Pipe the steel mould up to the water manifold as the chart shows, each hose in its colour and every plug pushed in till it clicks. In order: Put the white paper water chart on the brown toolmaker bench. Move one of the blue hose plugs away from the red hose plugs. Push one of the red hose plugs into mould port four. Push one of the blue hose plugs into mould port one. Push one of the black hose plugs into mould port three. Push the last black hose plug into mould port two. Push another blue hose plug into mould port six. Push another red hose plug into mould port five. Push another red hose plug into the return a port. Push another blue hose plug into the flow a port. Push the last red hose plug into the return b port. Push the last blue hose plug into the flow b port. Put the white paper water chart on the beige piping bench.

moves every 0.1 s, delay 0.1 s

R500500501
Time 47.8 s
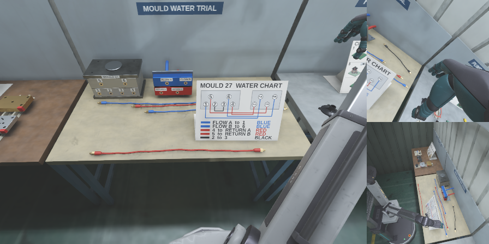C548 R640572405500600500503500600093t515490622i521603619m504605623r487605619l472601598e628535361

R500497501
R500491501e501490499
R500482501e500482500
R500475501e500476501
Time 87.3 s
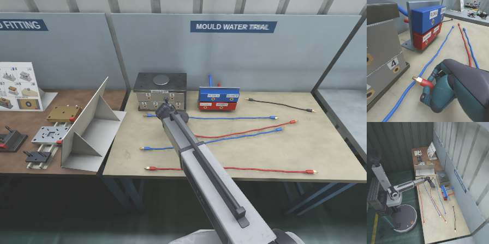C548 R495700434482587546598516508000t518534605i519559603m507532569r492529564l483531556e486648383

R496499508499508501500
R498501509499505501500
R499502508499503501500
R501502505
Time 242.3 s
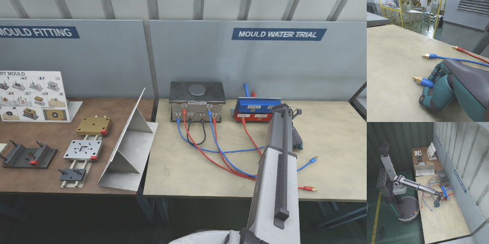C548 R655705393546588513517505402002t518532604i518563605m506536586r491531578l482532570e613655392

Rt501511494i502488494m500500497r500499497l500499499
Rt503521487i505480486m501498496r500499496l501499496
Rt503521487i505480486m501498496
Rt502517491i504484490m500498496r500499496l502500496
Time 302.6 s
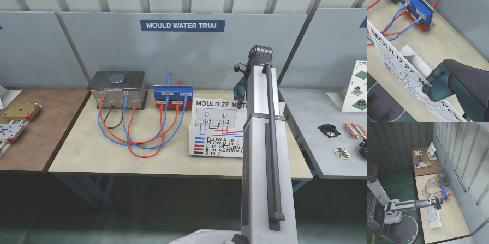C548 R564642401495575434483565574000t515541622i521553621m506552623r488549618l473551606e569592390

hold
hold
hold
hold
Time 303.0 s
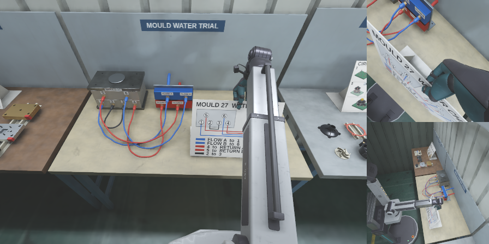C548 R564643402495574433484565574000t515541622i521553621m506552622r488549618l473551606e569593390

R500500500
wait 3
R500500500
R500503500
R500505501
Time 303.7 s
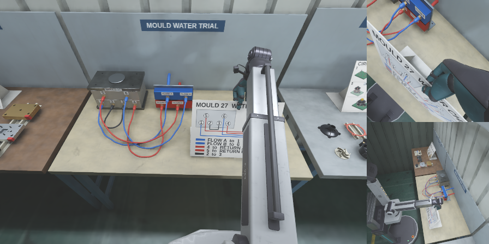C548 R563644401495574433484565574000t515541622i521553621m506552622r488549618l473551606e569593390

R500505501
R500505501
R501505500
R501505500
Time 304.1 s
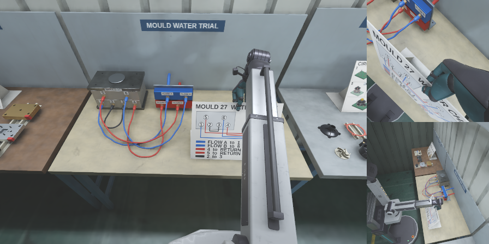C548 R563646401495574433484565574000t515541622i521553621m506551622r488548618l473551606e569595390

R501499501
hold
Rt502541471r500499500
hold
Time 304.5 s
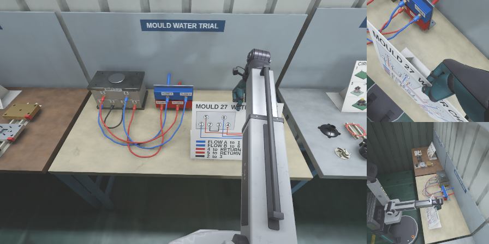C548 R563645402495574433484565574000t515541622i521553621m506551622r488549619l473551606e569595390

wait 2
R501500500t500528485i499484493m499492496
Rt500505498i500497499m500499499r500499500
Rt500499500i501500500m501500500r500501500
Ri501500500m501501500l500501500
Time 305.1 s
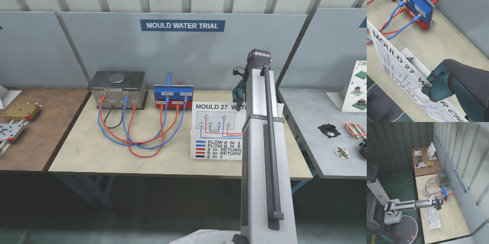C548 R564645402495574433484565574000t516539623i521555621m506552623r488549619l473551606e569595390

R500500500t499500499i500501500r500502500l500502500
Rt499500499m500501499r500502500
Rt499497499i500503501m500504500r500504500l500505501
Rt500493500i500507502m500509500r500511501l500509501
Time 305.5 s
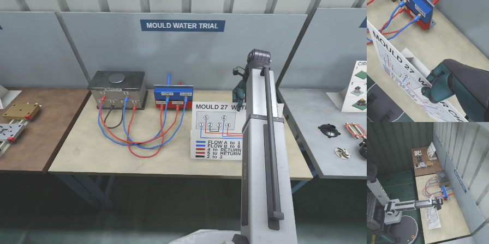C548 R563646401495574433484565574003t515537622i521557621m506554622r488552619l473554607e569595390

Rt500491500i500510502m499511501r500509500l499513501
Rt500494500i500506501r500509500l500507500
Rt500498500m499503500r500506500l500505500
Rm499501500l500503500
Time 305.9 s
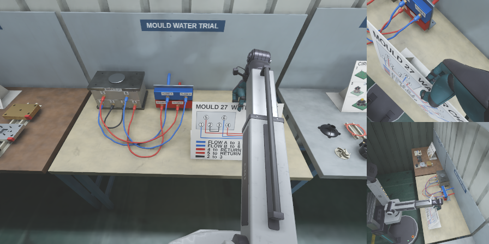C548 R563645401495574433484565574020t515529622i521565623m505565623r488563619l472565608e569595390

R501497503t500499500i500501500m499501500r500503500l500503500
R501490509t500496500i500505500m499505500r500505500l500506500
R502481516t500493500i500508500m500508500r500508500l500508500
R502472521t500492500i500509500m500508500r500509500l500509499
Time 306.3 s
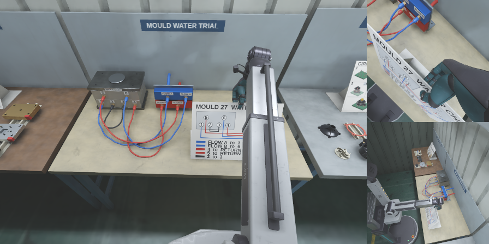C548 R564641405495574433484565574028t515526622i521569623m504570623r488570619l472572608e569591394

R502468523t500494500
R502469520
R502475515m500501500
R501483509
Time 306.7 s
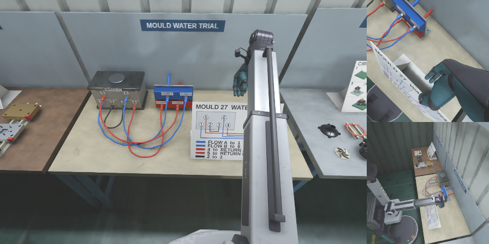C548 R564629413495574433484565574039t515520622i521575623m504575623r488576619l472578607e570580402

R500491504
R500496501
R501499501
hold
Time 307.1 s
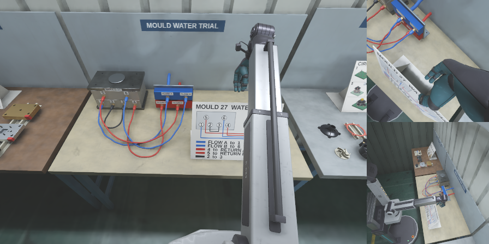C548 R564626414495574433484565574040t515520622i521575623m504575623r488576619l472578607e570578403

hold
R500492501503500500500t500498500i500502500m500502500r500502500l500502500
R500483503506500500500t500494500i500505500m500506500r500506500l500505499
R501479503508500500500t500491500i500508500m500509500r500509500l500508498
R501480503507500500500t500489500i500510500m500511500r500510500l500509498
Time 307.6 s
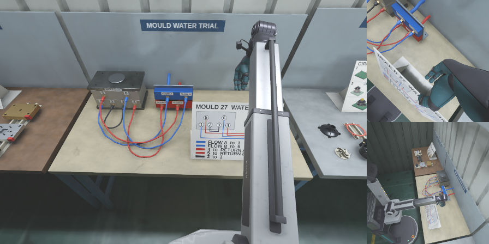C548 R564622415495578437484561577047t515517622i521579623m504579623r488580619l472581607e570573400

R501480503507500500500t500489500i500511499m500511500r500511500l500509497
R501481504507500500500t500489500i500511499m500511500r500511500l500508497
R501488502t500489500i500510498m500511500r500509500l500508497
Rt500489500i500510498m500511500r500507500l500508496
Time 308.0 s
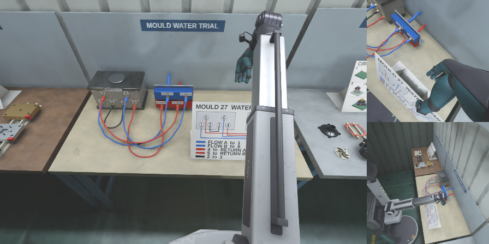C548 R565614416495584446484553583075t515503622i521593622m504593623r488594619l472592603e570566397

R500500501t500489500i500509497m500510500r500508501l500508496
R500500501
hold
Rr500503499
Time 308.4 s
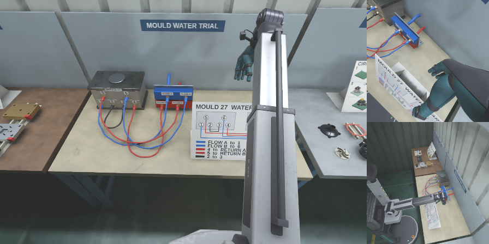C548 R564614416495584446484553583093t515491622i521603619m504604623r488603620l472601599e570566397

hold
hold
hold
hold
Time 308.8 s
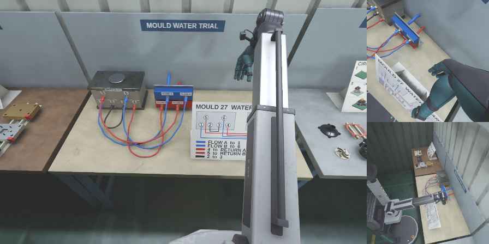C548 R564614416495584446484553583093t515490622i521603619m504605623r488605619l472601599e570566397

hold
hold
hold
hold
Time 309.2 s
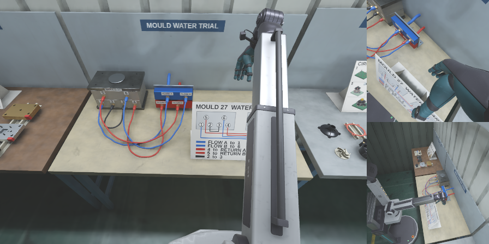C548 R564614416495584446484553583093t515490622i521603619m504605623r488605619l472601599e570566397

hold
hold
hold
hold
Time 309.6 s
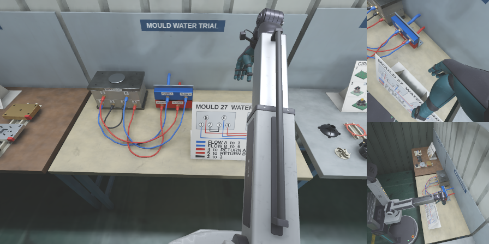C548 R564614416495584446484553583093t515490622i521603619m504605623r488605619l472601599e570566397

done
